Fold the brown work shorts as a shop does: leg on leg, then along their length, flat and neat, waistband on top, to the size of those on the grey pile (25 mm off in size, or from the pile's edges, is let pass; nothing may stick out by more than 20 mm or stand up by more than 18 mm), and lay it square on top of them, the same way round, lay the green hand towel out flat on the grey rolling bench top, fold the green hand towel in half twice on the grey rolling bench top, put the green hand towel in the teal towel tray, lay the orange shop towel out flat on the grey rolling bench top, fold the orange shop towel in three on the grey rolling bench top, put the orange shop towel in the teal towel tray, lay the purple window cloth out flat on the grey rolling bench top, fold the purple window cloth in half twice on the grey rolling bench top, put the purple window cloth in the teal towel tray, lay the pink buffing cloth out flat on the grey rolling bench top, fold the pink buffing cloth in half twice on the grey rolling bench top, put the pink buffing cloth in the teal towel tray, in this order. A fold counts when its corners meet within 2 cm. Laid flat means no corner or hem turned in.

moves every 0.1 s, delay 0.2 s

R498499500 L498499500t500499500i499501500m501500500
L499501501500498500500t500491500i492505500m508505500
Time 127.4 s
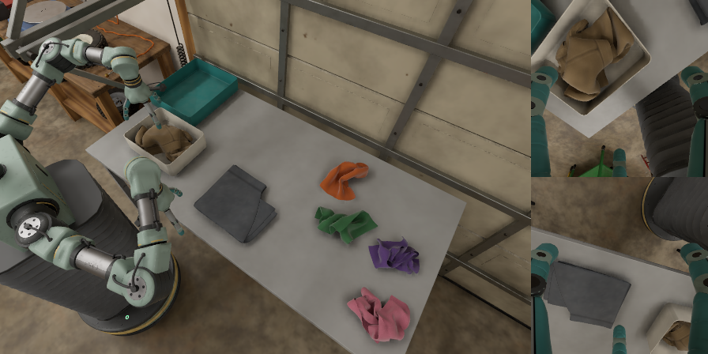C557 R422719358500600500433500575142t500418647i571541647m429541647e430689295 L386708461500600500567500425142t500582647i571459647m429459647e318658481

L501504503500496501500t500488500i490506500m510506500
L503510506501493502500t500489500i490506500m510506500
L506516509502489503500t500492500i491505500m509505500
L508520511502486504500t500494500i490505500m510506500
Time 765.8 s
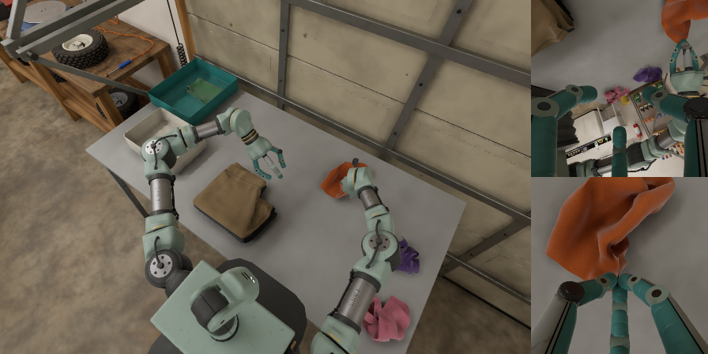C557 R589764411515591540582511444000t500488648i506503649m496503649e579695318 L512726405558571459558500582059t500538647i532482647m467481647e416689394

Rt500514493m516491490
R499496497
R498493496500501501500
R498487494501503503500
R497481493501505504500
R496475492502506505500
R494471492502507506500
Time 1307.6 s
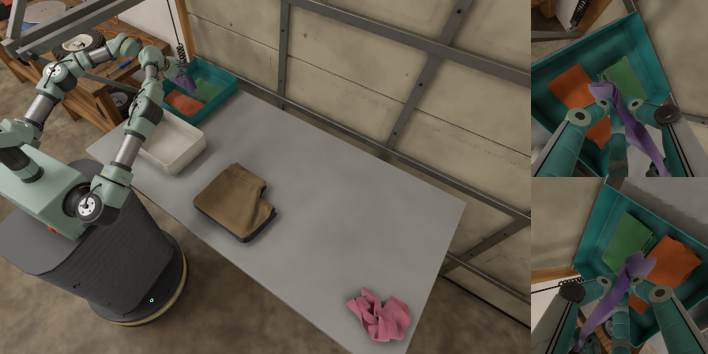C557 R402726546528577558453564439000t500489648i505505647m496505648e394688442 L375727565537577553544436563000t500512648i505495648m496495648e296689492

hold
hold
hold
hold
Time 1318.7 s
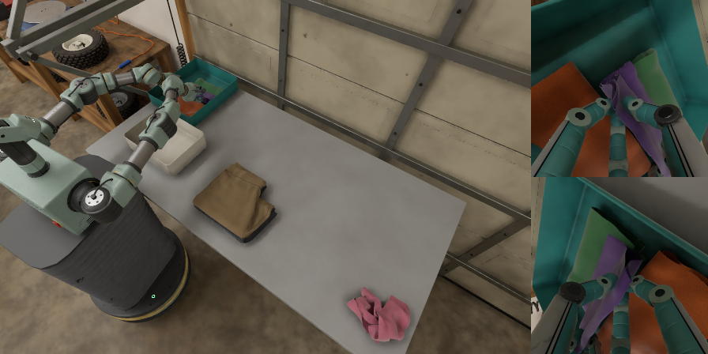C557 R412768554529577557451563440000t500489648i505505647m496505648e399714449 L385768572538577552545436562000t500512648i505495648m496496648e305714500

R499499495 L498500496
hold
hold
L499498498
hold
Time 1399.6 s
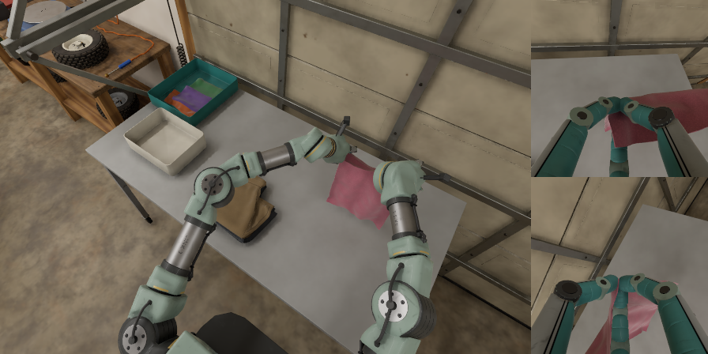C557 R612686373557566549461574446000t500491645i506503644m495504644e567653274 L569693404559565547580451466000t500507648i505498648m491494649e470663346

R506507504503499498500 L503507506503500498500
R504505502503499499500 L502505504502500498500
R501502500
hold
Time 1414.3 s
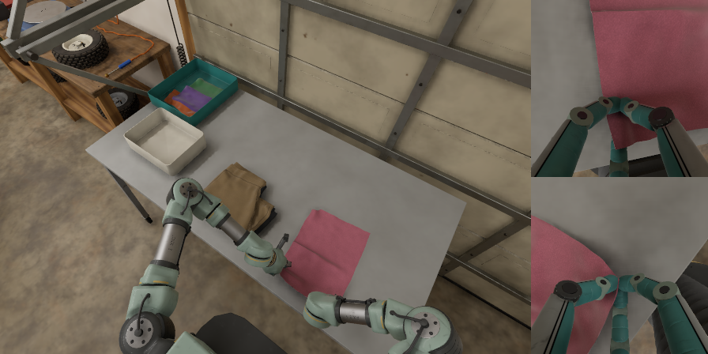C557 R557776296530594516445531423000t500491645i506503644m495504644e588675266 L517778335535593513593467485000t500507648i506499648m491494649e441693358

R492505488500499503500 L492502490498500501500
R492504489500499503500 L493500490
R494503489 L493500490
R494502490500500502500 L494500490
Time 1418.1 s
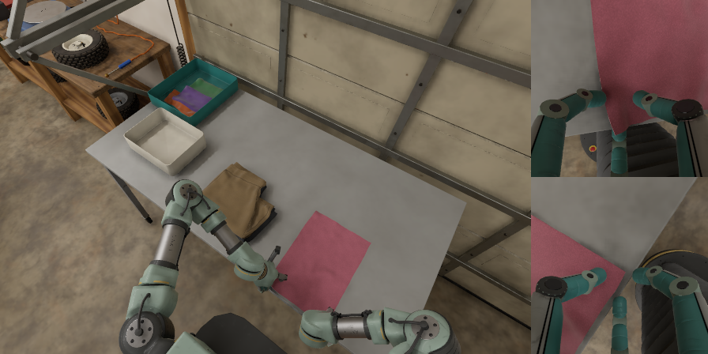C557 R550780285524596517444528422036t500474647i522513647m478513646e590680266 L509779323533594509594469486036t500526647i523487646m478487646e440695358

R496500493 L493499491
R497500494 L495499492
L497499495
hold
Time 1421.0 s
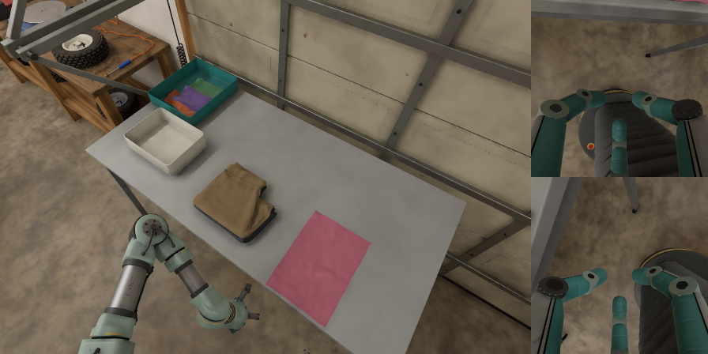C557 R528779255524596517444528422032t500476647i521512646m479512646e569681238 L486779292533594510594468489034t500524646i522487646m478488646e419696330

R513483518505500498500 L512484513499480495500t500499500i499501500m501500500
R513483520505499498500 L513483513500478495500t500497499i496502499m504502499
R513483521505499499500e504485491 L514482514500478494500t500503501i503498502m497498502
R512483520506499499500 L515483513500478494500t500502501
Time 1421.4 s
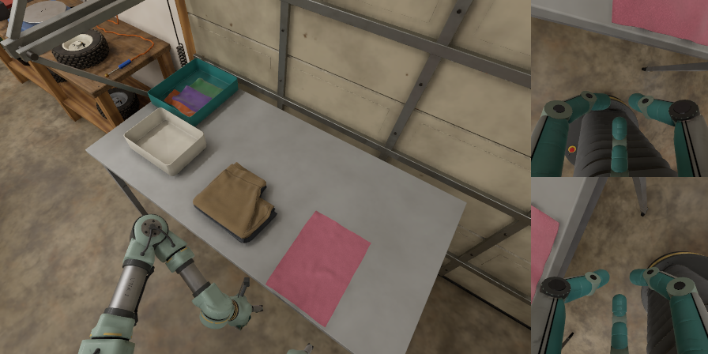C557 R533774262526594523445534424029t500478647i520511647m481511646e571675234 L491774297535592517592462513025t500521646i517490645m482490645e420696330

R512483520506499499500 L515484513499478495500
R512484519506499498500 L514484513499478495500i501500501m499500501e513494499
R513483520505499498500 L514482514499478495500
R513482520505499498500 L514481514500478495500
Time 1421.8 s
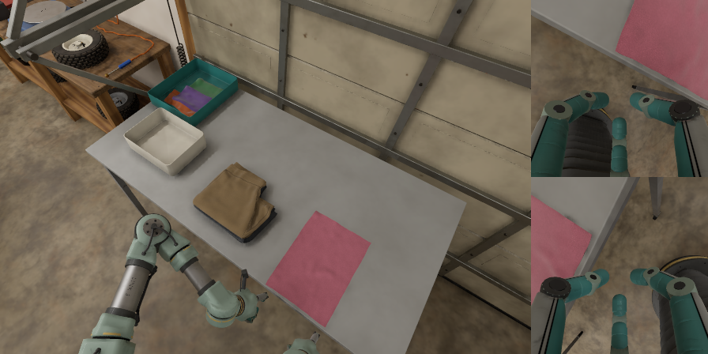C557 R537768270526592530447540425029t500478647i520511647m481511646e573670231 L496768303535590527582457538030t500523646i520488646m480488646e424695330

R511482520505499499500 L515482513500479495500
R510483518505499499500 L514484511500480495500
R509484516505500499500e500491494 L512486510499482495500
R508486513504500498500 L509488508499485496500
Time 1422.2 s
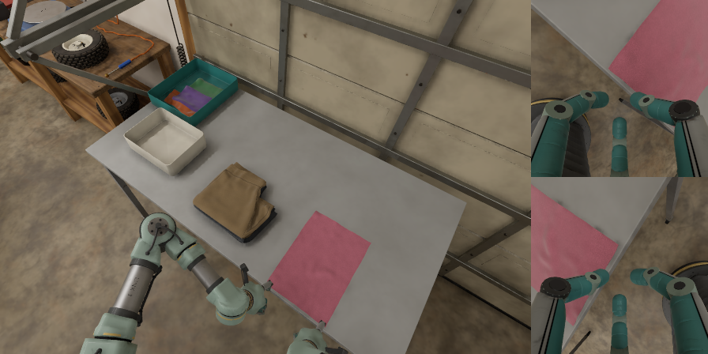C557 R542762278528589536448545427029t500478647i520511647m481511646e574667228 L501762308532588535565453559030t500523646i520489647m480489647e429693329

R506489509503500499500 L506491506500489497500
L503494503
R501496501 L501497501500497499500
L500498500
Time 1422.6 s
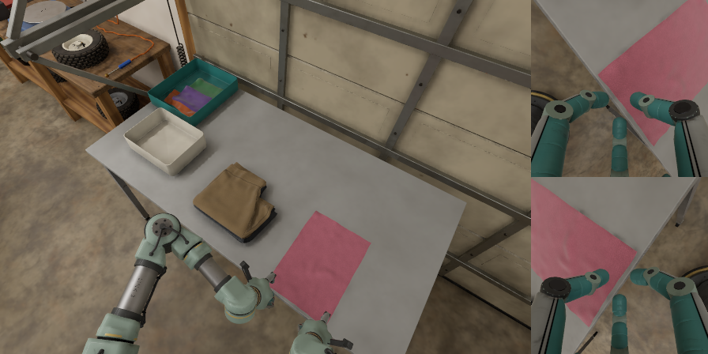C557 R545758283529587540449549429029t500478647i520511647m481511646e574664227 L504758312529587540552450570030t500523646i520489647m480489647e432692329

L499498499500500500500
hold
L499499499
hold
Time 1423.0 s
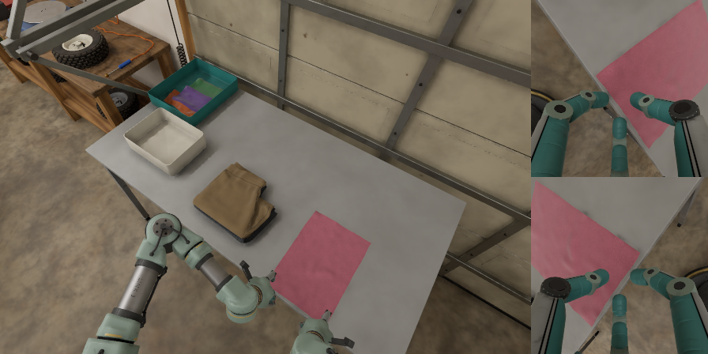C557 R545757283529587540449549430029t500478647i520511647m481511646e574664227 L504758312529587540551450570030t500523646i520489647m480489647e432692329

Lt500505500i497501501m503501501
Lt500508502
Lt500508502i497502500
Lt500508502i496503499m504502499
Lt500509502i496503499m504503499
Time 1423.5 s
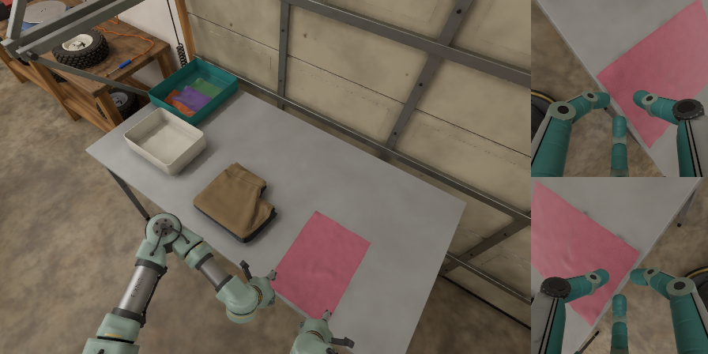C557 R545757283529587540449549430029t500478647i520511647m481511646e574664227 L504758312529587540551450570031t500529648i517490648m482490648e432692329

Lt500509501i497502499
Lt500509501
Lt500509501
Lt500509501
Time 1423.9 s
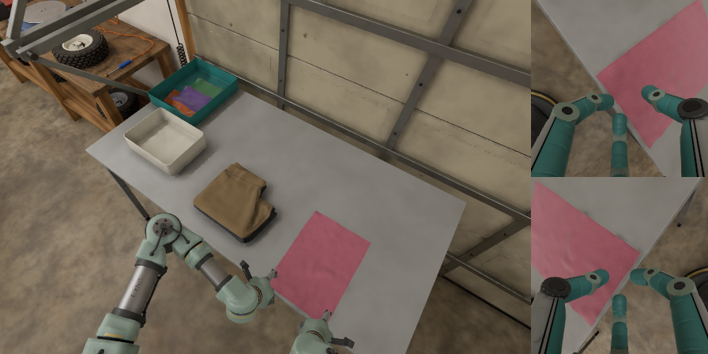C557 R545757283529587540449549430029t500478647i520511647m481511646e574664227 L504758312529587540551450570032t500540650i514492647m486492647e432692329

Lt500509500
Lt500509500
Lt500509500
Lt500509499
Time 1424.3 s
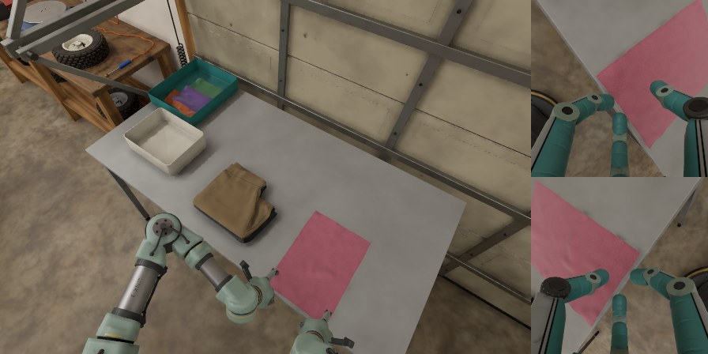C557 R545757283529587540449549430029t500478647i520511647m481511646e574664227 L504758312529587540551450570039t500551650i514492647m486492647e432692329

Lt500509499
Rt500496499i497499500m503499500 Lt500509499
Rt500492502 Lt500509499
Rt500492502m502498501 Lt500509498
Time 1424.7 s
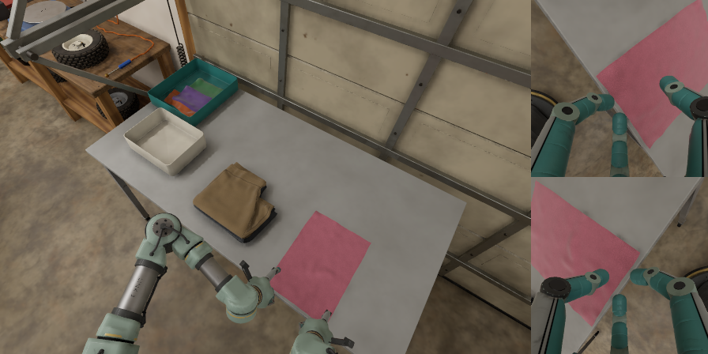C557 R545757283529587540449549430029t500477647i519511647m481511647e574664227 L504758312529587540551450570047t500562650i514492647m486492647e432692329

Rt500492502i498498501m502498501 Lt500509498
Rt500491501i498498500m503498500
Rt500491501i497498500m504498499 Lt500504499
Rt500491501i497498499 Lt500503500
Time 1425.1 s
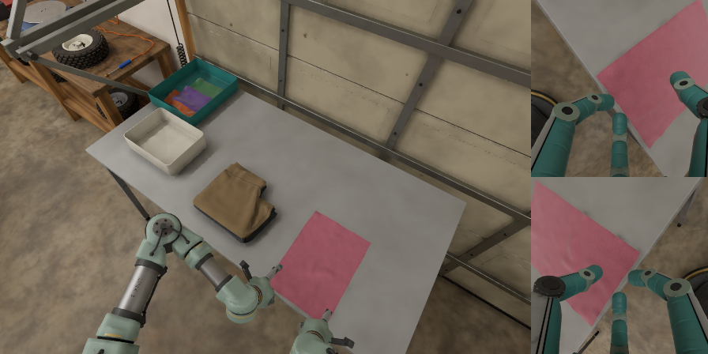C557 R545757283529587540449549430032t500466649i517509647m484509647e574664227 L504758312529587540551450570054t500573648i514492647m486492647e432692329

Rt500491501 Lt500503500
Rt500491501 Lt500503500
Rt500491500i499500500 Lt500504499
Rt500491500 Lt500504499
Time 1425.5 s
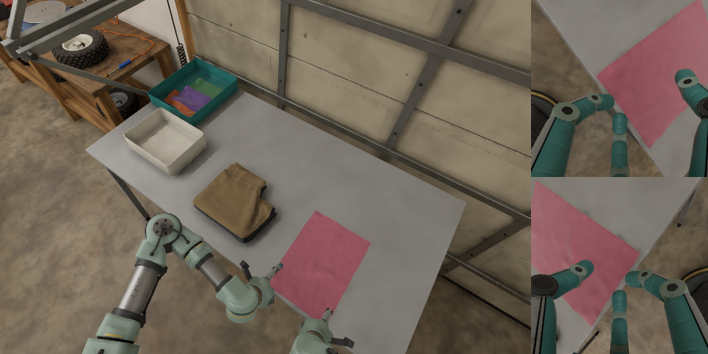C557 R545757283529587540449549430035t500455650i514508646m486508646e574664227 L504758312529587540551450570056t500577647i514492647m486492647e432692329

Rt500491499 Lt500504499
Rt500491499 Lt500503499
Rt500491499 Lt500503499
R500501499t500491499 L499500499
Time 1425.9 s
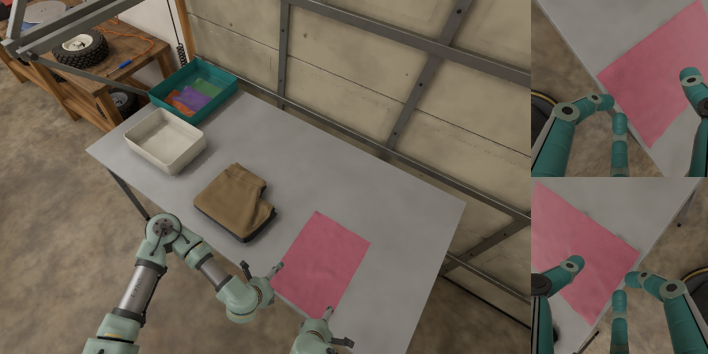C557 R545757283529587540449549430041t500445650i513508647m487508646e574664227 L504758312529587540551450570059t500581646i514492647m486492647e432692329

R500507499t500491498e500509501 L500506499t500501500e501507500
R500515499t500492498e500518501 L500515499e501516500
R499524499t500494499e500526501 L500524499e501525500
R499529499e501532502 L499529499e500531500
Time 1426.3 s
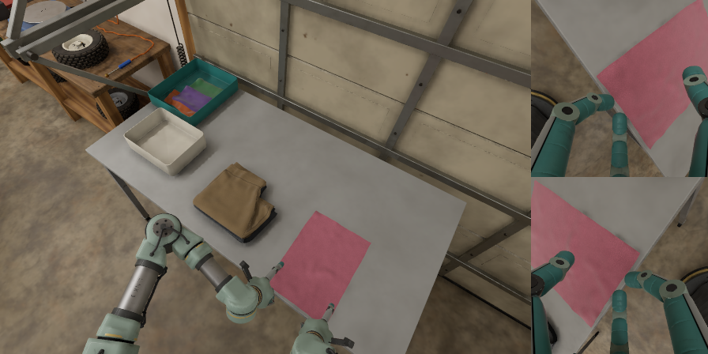C557 R545759283529587540449550430049t500434648i513508647m487508646e574665227 L504759312529587540551450570060t500583646i514492647m486492647e432693329

R499527499t500498500e501530502 L499527499e500529500
R500522499t500498500e501525501 L499522499e500524500
R500517499t500498500e500520500 L499518499e500520500
R500518499t500498500e500520500 L499518499e500520500
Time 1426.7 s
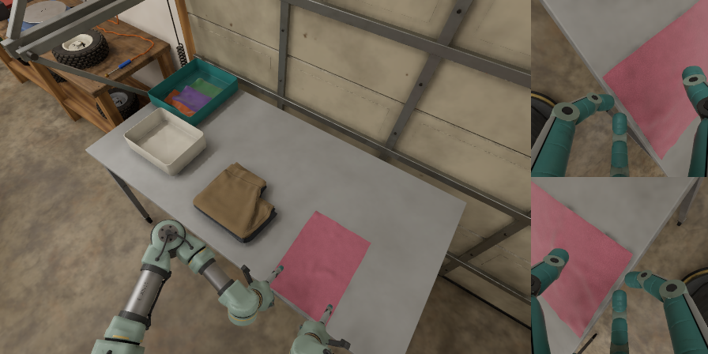C557 R545770283529587540449549430052t500429647i513508647m487508646e574677227 L505771312529587540551450570060t500583646i514492647m486492647e432704328

R499518499t500497500e500521500 L499518499e500521500
R499520499e500523500 L500519499e500522500
R499519499t500497500e500523499 L500520499e500523500
R500517499t500497499e500520498 L500517499e500522500
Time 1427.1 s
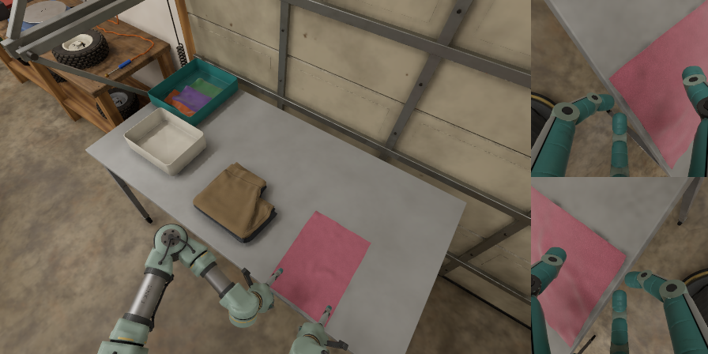C557 R545777283529587540449549430055t500425647i513508647m487508646e574684227 L504778312529587540551450570060t500583646i514492647m486492647e432711329

R500509499t500497499 L499509499
Rt500497499
Rt500498500
hold
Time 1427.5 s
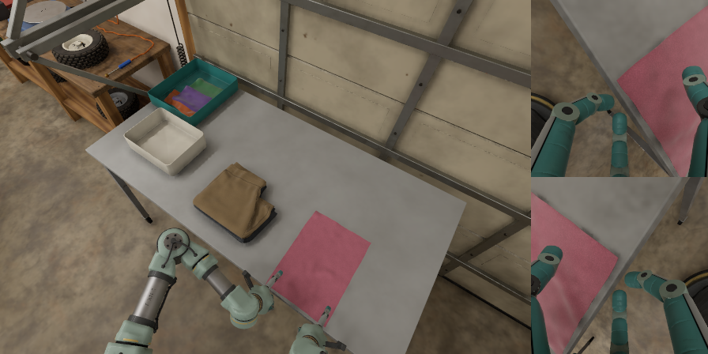C557 R545782283529587540449550430057t500422646i513508647m487508646e574688227 L504782312529587540551450570060t500583646i514492647m486492647e432716329

Rt500498500
Rt500497499
Rt500497499 L500500499
R498502499 L499502499
R498505499 L499505499
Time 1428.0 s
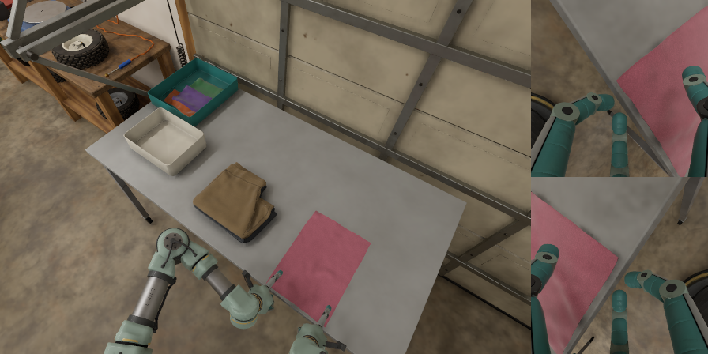C557 R545782283529587540449549430059t500418646i513508647m487508646e574688227 L504783312529587540551450570060t500583646i514492647m486492647e432716329

R498509499 L498510499
R499512500500499499500 L498514498
R499515501 L497516498
R498516500 L497516498
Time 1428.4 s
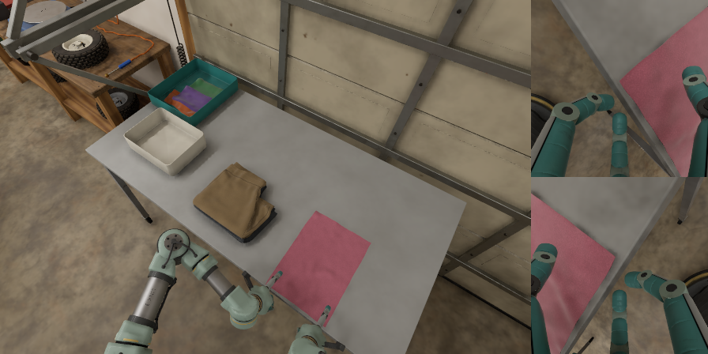C557 R545785283529587540449550429060t500418646i513508647m487508646e574691228 L504786312529587540551450570060t500583646i514492647m486492647e432719329

R499513500 L498514498500499500500
R499509500501500500500 L498511498
R500504500 L499506499
hold
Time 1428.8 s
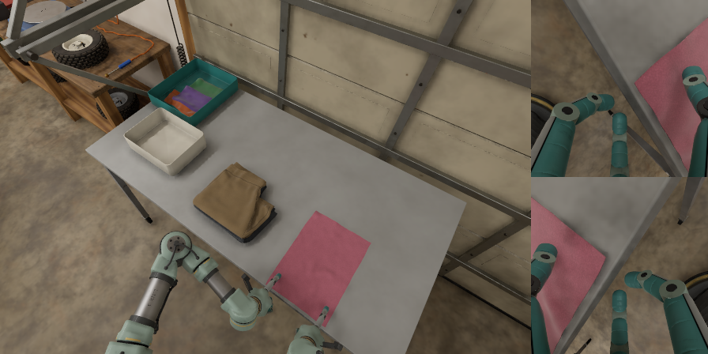C557 R544790284529587541450550429060t500418646i513508647m487508646e574696230 L503791311529587540550450571060t500583646i514492647m486492647e432723328

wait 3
L500499499
R500500499
L500500499
hold
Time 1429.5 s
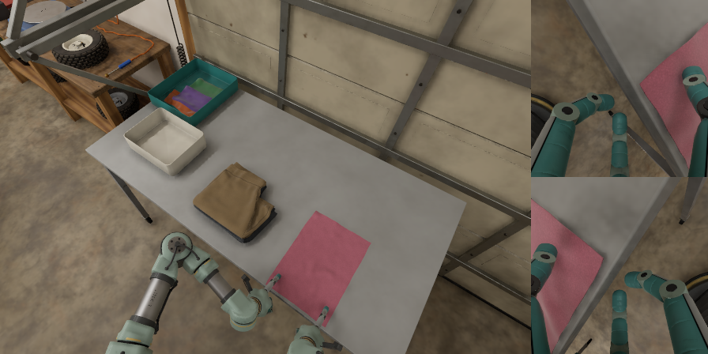C557 R544791284529586541450550429060t500418646i513508647m487508646e574696230 L503792311529587540550450571060t500583646i514492647m486492647e432724328

R499500499
L499500498
R497500496 L498500496
R496500494 L496500495
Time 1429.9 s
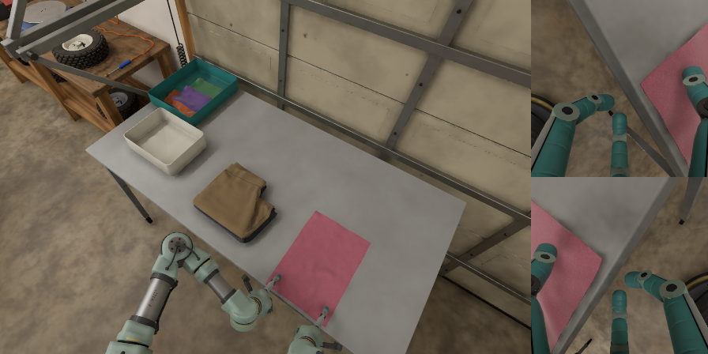C557 R544791283529586541450550429060t500418646i513508647m487508646e574696230 L503793311529587540550450571060t500583646i514492647m486492647e432724328

R495500493 L495500494
R495500493 L495500493
R494500493 L495500493
R495500493 L496500493
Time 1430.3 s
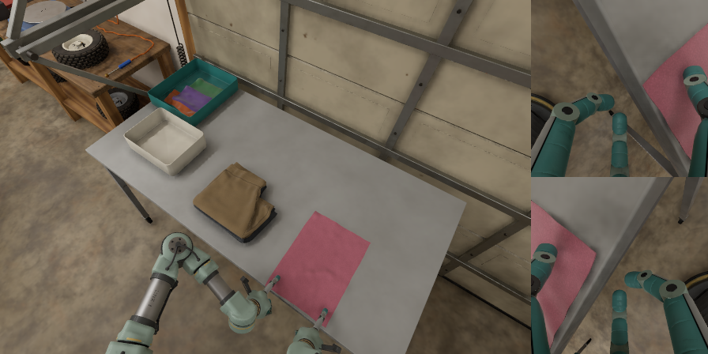C557 R543792282529586541450550429060t500418646i513508647m487508646e574697231 L502793310529587541550450571061t500584645i514492647m486492647e433724328

R495500493 L496500494
R495500493 L496499494
R495500493 L495499494
R495500493 L495499493
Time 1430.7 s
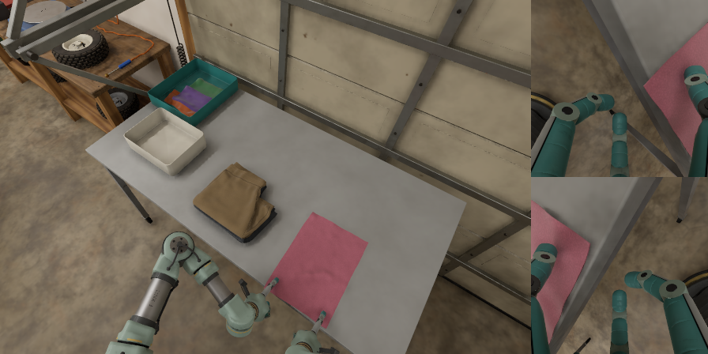C557 R541792279529586541450550429060t500418646i513508647m487508646e573698231 L501793308529587541550450571061t500585645i514492647m486492647e434721328

R495500493 L495500493
R495500493 L495499493
R495500493 L496499494
R496499494 L496499495
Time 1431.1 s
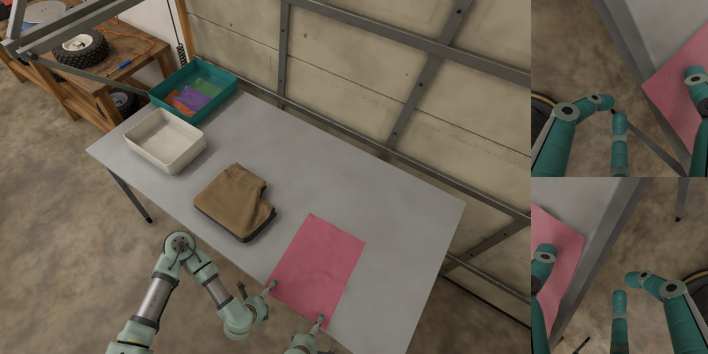C557 R540793277529586541450550429060t500418646i513508647m487508646e573698232 L499793305529587541550450571062t500585645i514492647m486492647e435719328

R497499495
hold
R499499499
hold
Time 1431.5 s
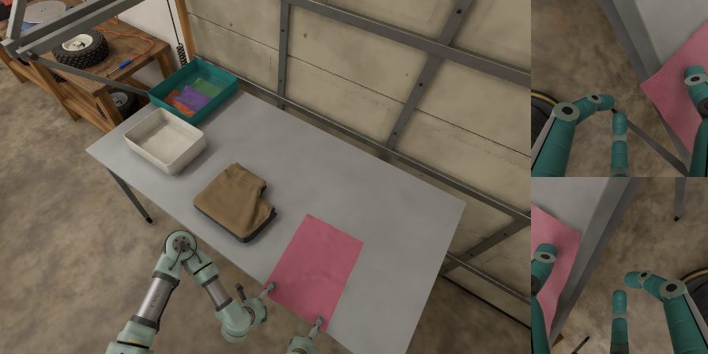C557 R539793276529586541450550429060t500418646i513508647m487508646e573698232 L498793304529587541550450571061t500585645i514492647m486492647e436718328

hold
R501497502 Le505493499
R503496504 Le505493499
R506495506
R507495507
R507496508
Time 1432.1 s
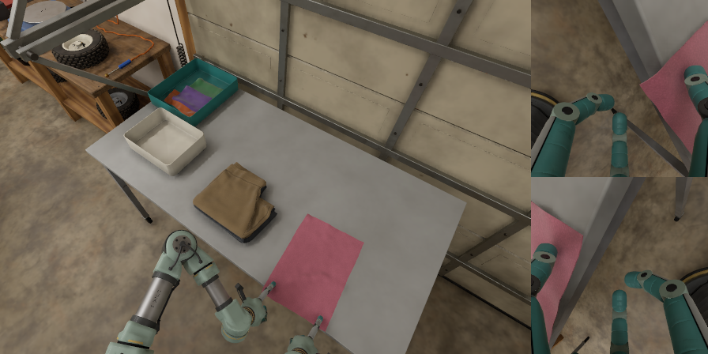C557 R539792276529586541450550429060t500418646i513508647m487508646e573698232 L498793304529587541550450571061t500585645i514492647m486492647e437716328

R506498508
R505501507
R504502505
R502503502
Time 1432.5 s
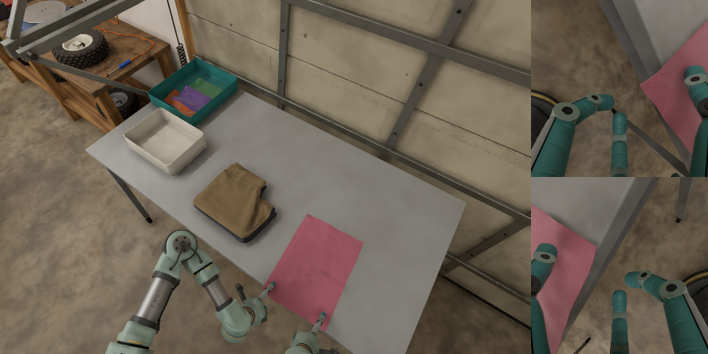C557 R542792280529587541450550429060t500418646i513508647m487508646e574698230 L498793304529587541550450571061t500585645i514492647m486492647e437716328

R500503500
R499503499
hold
hold
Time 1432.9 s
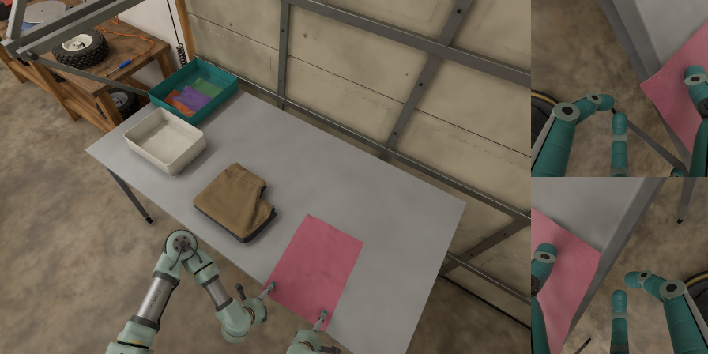C557 R543793281529587541450550429060t500418646i513508647m487508646e574699230 L498793304529587541550450571061t500585645i514492647m486492647e437716328

R499499499
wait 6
R500500499
hold
hold
R499500499
hold
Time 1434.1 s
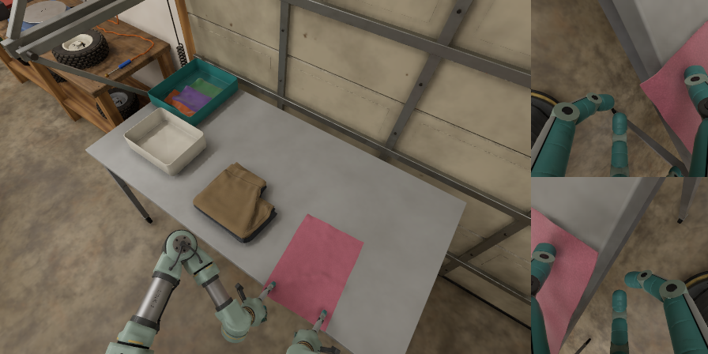C557 R543794281529586541450551430061t500416645i513508647m487508646e574699231 L498793304529587541550450571061t500585645i514492647m486492647e437716328

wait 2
R500500499499500500500
L500500499
R499499499
R498499497
R497499495
R496500494
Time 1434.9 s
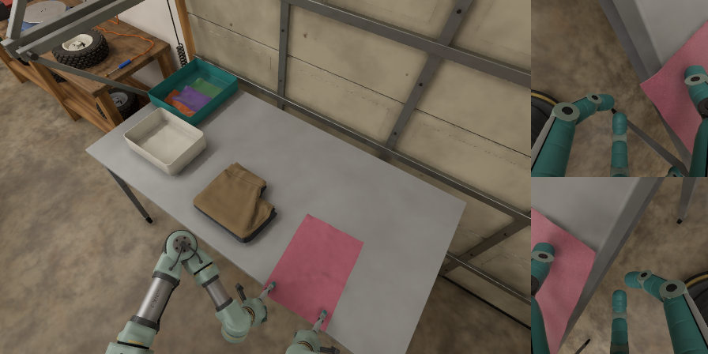C557 R542794280529586541450550429061t500416645i513508647m487508646e574699231 L498793304529587541550450571062t500585645i514492647m486492647e437716327

R496500494
R496500494
R496499494t500502501
R496500494
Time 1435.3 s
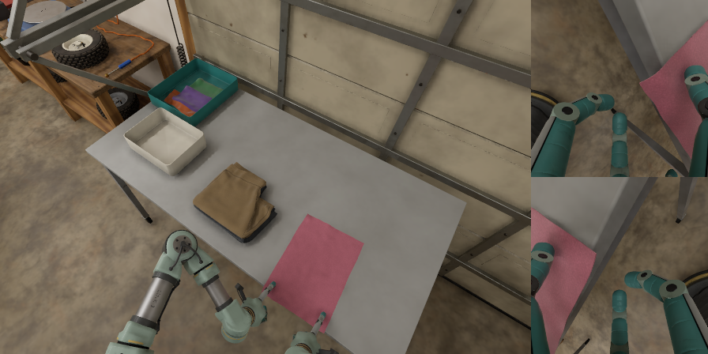C557 R541794279529586541450550429061t500415645i513508647m487508646e574700231 L498794304529587541550450571062t500585645i514492647m486492647e437716327

R496500494
R496500494
R496499494
R497499494
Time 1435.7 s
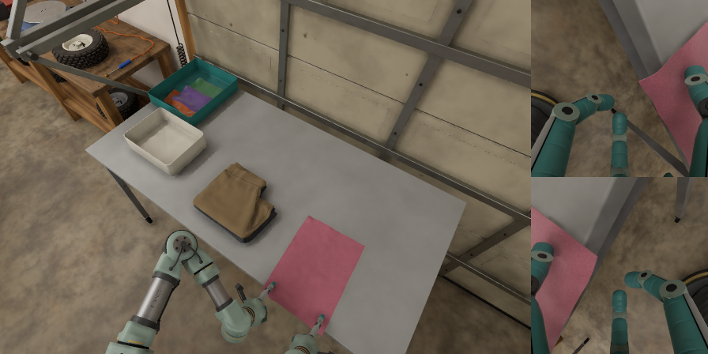C557 R540794277529586541450550429062t500415645i513508647m487508646e574700231 L498794304529587541550450571062t500585645i514492647m486492647e437716327

R497499495
hold
hold
hold
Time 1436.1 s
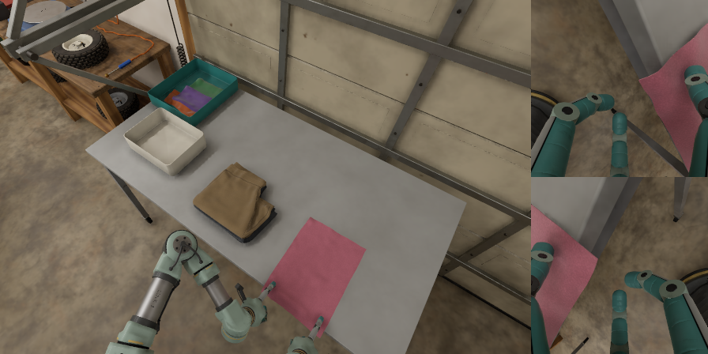C557 R539794275529586541450550429062t500415645i513508647m487508646e574700232 L498794304529587541550450571062t500585645i514492647m486492647e437716327

Le503497500
L499499499
R500497499 L499498498
R500493500 L500495498
R501490502 L502493501
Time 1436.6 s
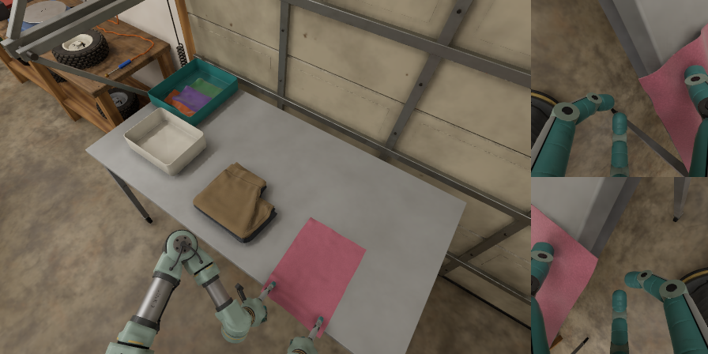C557 R539794275529587541450550429062t500415645i513508647m487508646e574700232 L498793304529587541550450571062t500585645i514492647m486492647e437716327

R503489505500501501500 L504491505
R506493509 L507493511
R510496513 L509495515
R512498515 L511498517
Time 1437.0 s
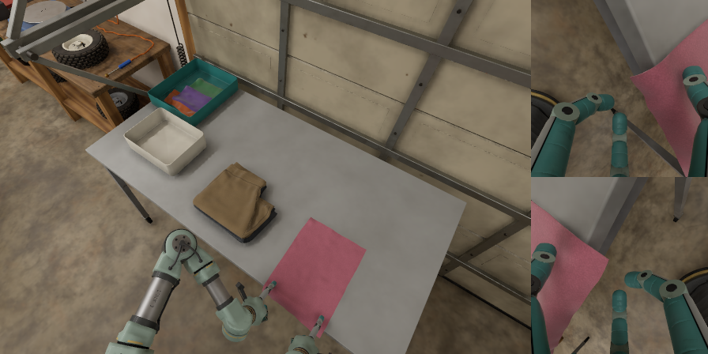C557 R540791277529587540449550430060t500417646i513508647m487508646e574698230 L500791306529587540550450571060t500583646i514492647m486492647e436714328

R512498514 L510498516500501500500
R509494511 L508495512
R506490507 L505490508
R503486504e499489497 L503486504e500489499
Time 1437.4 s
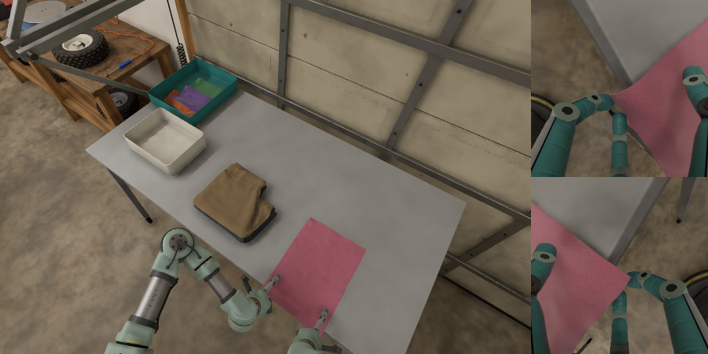C557 R544790282529587540449549430060t500417646i513508647m487508646e575698228 L503791312529587540551451571060t500583646i514492647m486492647e435714328

R501485501 L500484501
R500485500 L500484500
R499485500 L500485500
R500487501 L501487501
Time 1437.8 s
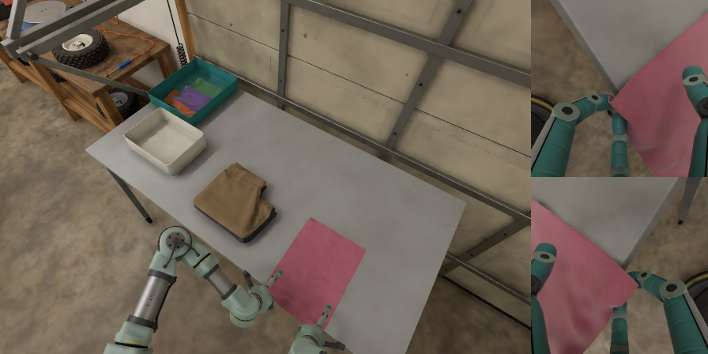C557 R545785283529587540449549430060t500417646i513508647m487508646e575693227 L504786313529587540551450570060t500583646i514492647m486492647e434710328

R500490501 L500490501
L500494500
R500497499
hold
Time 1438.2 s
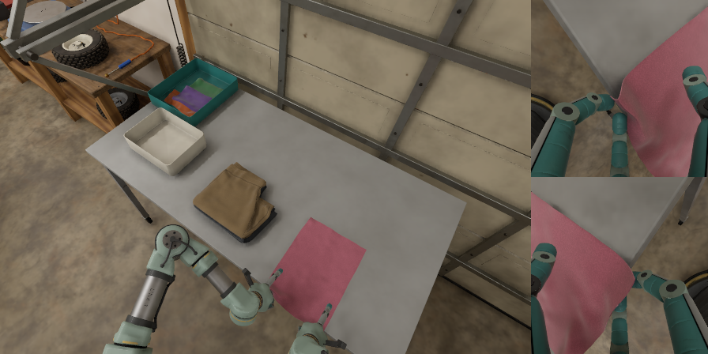C557 R545782284529587540449550430060t500417646i513508647m487508646e575691226 L504782314529587540551450570060t500583646i514492647m486492647e433707328

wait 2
Lt500498500
Lt500490504
Lt500490504
Lt500489503
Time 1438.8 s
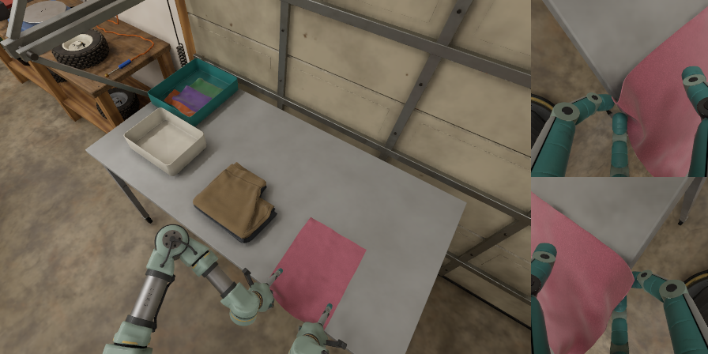C557 R546782284529587540449549430060t500417646i513508647m487508646e575691226 L504782314529587540551450570058t500580647i514492647m486492647e433707328

Lt500489503
L499498499t500489502
Lt500489502
Lt500489502
